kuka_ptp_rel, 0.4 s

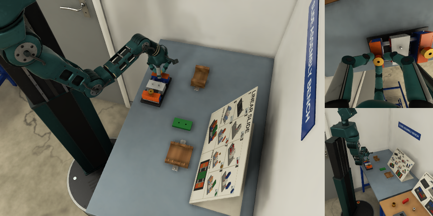R joints -102 18 84 -9 -63 -165, -6 464 75, 0 0 -100, -1 -100 0, 28, tips 0 -22 152, 19 11 152, -19 11 152. Torso joints 844. Base. Camera 791 78 1128, -49 23 -84, 51 86 -6

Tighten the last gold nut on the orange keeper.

PTP_REL {A1 -4.47, A2 3.65, A3 -5.65, A4 -20.35, A5 -10.77, A6 35.46}
GRIP(7.3)
SET_thumb({thumb_x 0.0, thumb_y 4.4, thumb_z -1.7})
SET_index({index_x -6.4, index_y -3.8, index_z -3.4})
SET_middle({middle_x 6.1, middle_y -3.6, middle_z -3.3})
